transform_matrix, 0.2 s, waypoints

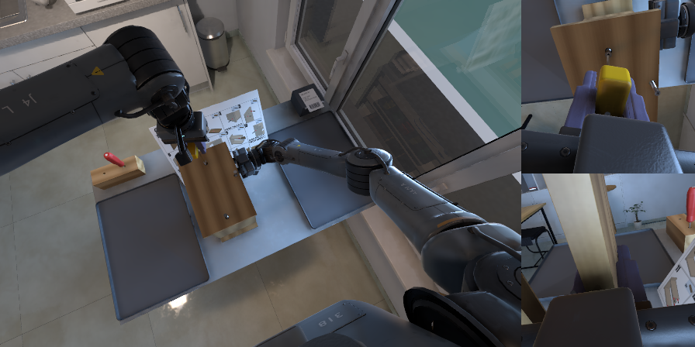R 505 11 221, 0 100 1, 100 0 0, 20. L 505 30 441, 0 -1 -100, -33 -94 1, 26. Base. Camera 209 -21 962, 30 -13 -94, -40 -92 0
right matrix: 0.001 1.000 -0.003 0.505 -0.006 0.003 1.000 0.011 1.000 -0.001 0.006 0.221; gripper: 0.020
left matrix: 0.944 -0.330 -0.001 0.505 -0.330 -0.944 -0.005 0.030 0.001 0.005 -1.000 0.441; gripper: 0.026
base: 0.000 0.000 0.000

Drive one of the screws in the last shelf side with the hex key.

right matrix: 0.004 1.000 -0.008 0.505 0.001 0.008 1.000 0.012 1.000 -0.004 -0.001 0.221; gripper: 0.000
left matrix: 0.944 -0.331 -0.001 0.505 -0.331 -0.944 -0.005 0.030 0.001 0.006 -1.000 0.441; gripper: 0.000
